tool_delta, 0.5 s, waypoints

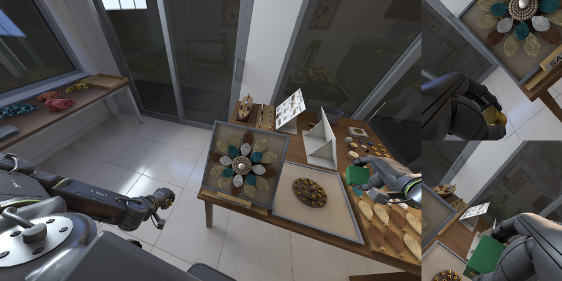R 409 341 212, 12 94 32, 34 -34 88, 45, tips 12 11 105, 20 69 106, 5 69 105, -8 36 47, -18 36 42. L -176 609 250, 3 100 8, -35 9 -93, 14, tips 12 -24 104, 20 -51 105, 5 -50 105, -9 -36 47, -18 -35 43. Base. Camera 1606, 0 69 72, 100 0 0

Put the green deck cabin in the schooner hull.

R500500500500500500485t501517497i499492499m500492499r500500500l500500500 L499500500500500500486t501489497i499505498m500507497r500501501l501501501 B499607499
